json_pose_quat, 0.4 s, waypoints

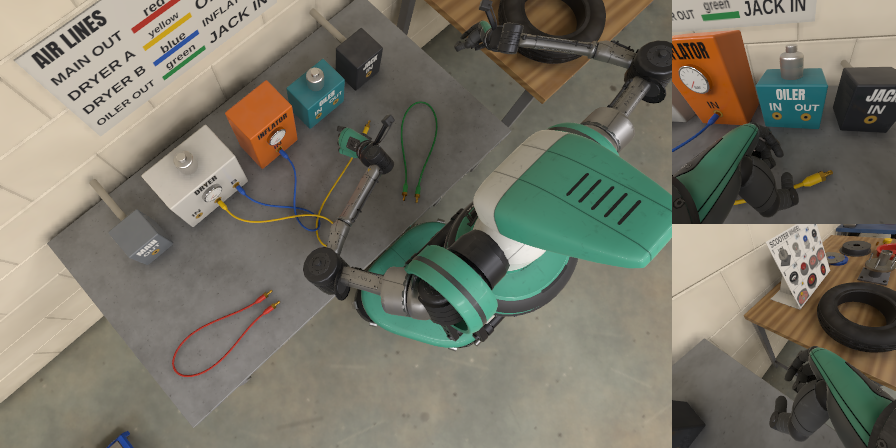R 486 -413 158, 50 39 -77, 25 -92 -30, 13, tips 18 27 106, 17 67 107, 7 44 74, -10 40 66, -22 39 59. L 512 -23 57, 21 -48 -85, -91 -40 0, 13, tips 17 -27 107, 17 -67 108, 7 -43 74, -10 -40 66, -21 -39 59. Base. Camera 124 448 1347, 17 -17 -97, -69 -72 1
{"right": {"position": [0.486, -0.413, 0.158], "rotation": [0.183, -0.938, -0.080, -0.284], "gripper": 0.013, "thumb": [0.018, 0.027, 0.106], "index": [0.017, 0.067, 0.107], "middle": [0.007, 0.044, 0.074], "ring": [-0.010, 0.040, 0.066], "little": [-0.022, 0.039, 0.059]}, "left": {"position": [0.512, -0.023, 0.057], "rotation": [0.149, 0.806, -0.525, 0.230], "gripper": 0.013, "thumb": [0.017, -0.027, 0.107], "index": [0.017, -0.067, 0.108], "middle": [0.007, -0.043, 0.074], "ring": [-0.010, -0.040, 0.066], "little": [-0.021, -0.039, 0.059]}, "base": [0.000, 0.000, 0.000]}

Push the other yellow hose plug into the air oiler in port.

{"right": {"index": [0.017, 0.067, 0.108], "middle": [0.007, 0.044, 0.075], "little": [-0.021, 0.040, 0.058]}, "left": {"position": [0.509, -0.057, 0.026], "rotation": [0.149, 0.804, -0.528, 0.231], "little": [-0.021, -0.040, 0.059]}}
